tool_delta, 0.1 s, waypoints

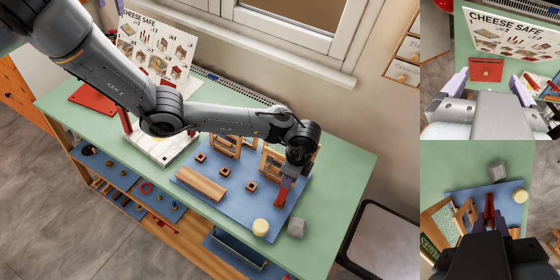R 234 807 481, 0 100 0, -55 0 -83, 23. L -393 637 1173, 0 100 0, 84 0 -55, 94. Base. Camera 978, 0 79 62, 100 0 0

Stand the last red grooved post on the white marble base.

R500500490500500501477 B500499501
